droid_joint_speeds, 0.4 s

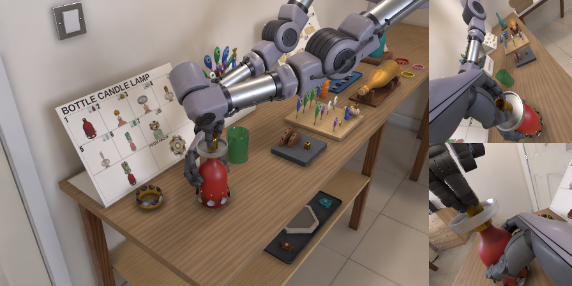R joints 33 -13 35 65 -49 -26, 562 91 90, -22 84 -50, 97 25 0, 73, tips 15 4 125, 25 92 126, 5 93 125, -15 90 122, -37 88 109. L joints 53 0 29 -151 105 52, 562 95 208, 1 -1 -100, 64 77 0, 22, tips 16 -28 124, 22 -65 125, 5 -65 125, -12 -41 58, -27 -39 53. Torso joints 548. Base. Camera 851 900 742, -29 -79 -54, -94 35 -1

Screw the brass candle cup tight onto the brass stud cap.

[0.01, 0.00, -0.02, 0.01, 0.00, -0.01, 0.39, 0.000, 0.000, 0.000, 0.000, 0.000, 0.000, 0.000, 0.000, 0.000, 0.000, 0.000, 0.000, 0.000, 0.000, 0.000, -0.50, 0.09, 0.89, 0.39, -0.25, 1.15, 0.75, 0.001, 0.020, 0.004, 0.000, -0.009, 0.003, 0.000, -0.011, 0.003, 0.000, 0.001, 0.004, 0.000, 0.004, 0.002, 0.000, 0.000, 0.000, 0.000]
